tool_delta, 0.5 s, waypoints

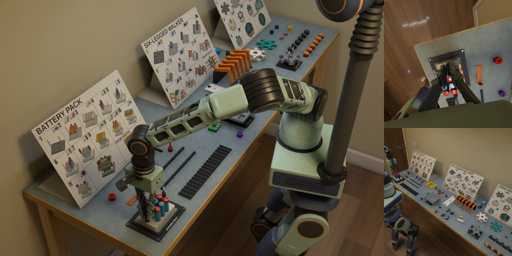R -131 1104 1005, 0 100 0, -86 0 51, 13. Base. Camera 1173, 0 61 79, 100 -1 0

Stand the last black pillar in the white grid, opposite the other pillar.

R500500500501500500515 B500500500
